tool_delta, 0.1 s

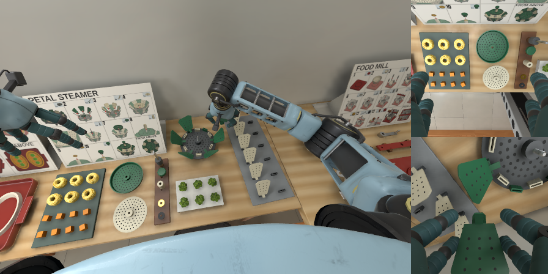R 68 497 403, 9 96 28, -95 0 31, 47, tips 18 -32 131, 19 31 131, -19 31 131, -19 -31 131. L -365 317 192, 0 100 0, 99 0 15, 112, tips 19 66 131, 19 -66 131, -19 -66 131, -19 66 131. Base. Head -9 57. Camera 639, 0 84 54, 100 0 0

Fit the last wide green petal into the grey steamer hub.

R499541501503499509499t500500500i500500500m500497499r500502500 L500500500 B500500500 E500500
